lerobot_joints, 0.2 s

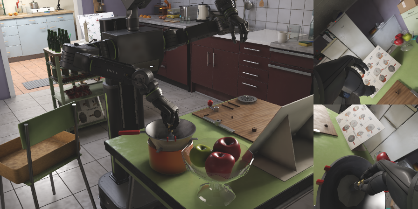R joints 105 45 -115 88 92 -40 14, 619 -190 160, 0 0 -100, 86 50 0, 9, tips 13 28 104, 20 49 106, 5 51 105, -8 35 47, -18 35 43. L joints 115 67 -82 113 80 -73 39, 522 257 399, 25 -5 -97, -95 17 -26, 42, tips 12 -12 104, 20 -66 105, 5 -67 105, -8 -34 55, -18 -33 50. Torso joints 651. Camera 1502 -818 671, -78 51 -37, 56 83 -4
{"right_j1.pos": 105.2, "right_j2.pos": 45.1, "right_j3.pos": -115.0, "right_j4.pos": 88.4, "right_j5.pos": 92.1, "right_j6.pos": -40.0, "right_j7.pos": 14.4, "right_grip.pos": 11, "right_thumb_x.pos": 13.1, "right_thumb_y.pos": 28.4, "right_thumb_z.pos": 104.2, "right_index_x.pos": 19.7, "right_index_y.pos": 49.1, "right_index_z.pos": 105.5, "right_middle_x.pos": 5.2, "right_middle_y.pos": 50.7, "right_middle_z.pos": 104.9, "right_ring_x.pos": -8.3, "right_ring_y.pos": 35.4, "right_ring_z.pos": 47.2, "right_little_x.pos": -18.2, "right_little_y.pos": 34.7, "right_little_z.pos": 43.3, "left_j1.pos": 114.8, "left_j2.pos": 67.1, "left_j3.pos": -81.5, "left_j4.pos": 112.8, "left_j5.pos": 79.9, "left_j6.pos": -73.1, "left_j7.pos": 38.9, "left_grip.pos": 52, "left_thumb_x.pos": 12.5, "left_thumb_y.pos": -12.0, "left_thumb_z.pos": 104.4, "left_index_x.pos": 20.3, "left_index_y.pos": -66.3, "left_index_z.pos": 104.9, "left_middle_x.pos": 5.4, "left_middle_y.pos": -66.5, "left_middle_z.pos": 105.1, "left_ring_x.pos": -8.4, "left_ring_y.pos": -33.8, "left_ring_z.pos": 55.1, "left_little_x.pos": -18.2, "left_little_y.pos": -32.6, "left_little_z.pos": 50.1, "t1.pos": 650.6}

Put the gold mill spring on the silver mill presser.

{"right_j1.pos": 105.0, "right_j2.pos": 44.6, "right_j3.pos": -117.0, "right_j4.pos": 88.4, "right_j5.pos": 91.8, "right_j6.pos": -37.7, "right_j7.pos": 15.1, "right_grip.pos": 0, "right_thumb_x.pos": 13.9, "right_thumb_y.pos": 36.9, "right_thumb_z.pos": 101.7, "right_index_x.pos": 18.7, "right_index_y.pos": 43.1, "right_index_z.pos": 103.5, "right_middle_x.pos": 5.2, "right_middle_y.pos": 46.5, "right_middle_z.pos": 103.1, "right_ring_x.pos": -8.3, "right_ring_y.pos": 35.6, "right_ring_z.pos": 47.0, "right_little_x.pos": -17.7, "right_little_y.pos": 34.3, "right_little_z.pos": 43.6, "left_j1.pos": 114.8, "left_j2.pos": 67.1, "left_j3.pos": -81.5, "left_j4.pos": 112.8, "left_j5.pos": 79.9, "left_j6.pos": -73.1, "left_j7.pos": 38.9, "left_grip.pos": 52, "left_thumb_x.pos": 12.5, "left_thumb_y.pos": -12.0, "left_thumb_z.pos": 104.4, "left_index_x.pos": 20.2, "left_index_y.pos": -66.3, "left_index_z.pos": 104.9, "left_middle_x.pos": 5.4, "left_middle_y.pos": -66.4, "left_middle_z.pos": 105.1, "left_ring_x.pos": -8.3, "left_ring_y.pos": -33.6, "left_ring_z.pos": 54.4, "left_little_x.pos": -18.0, "left_little_y.pos": -32.6, "left_little_z.pos": 50.1, "t1.pos": 650.3}
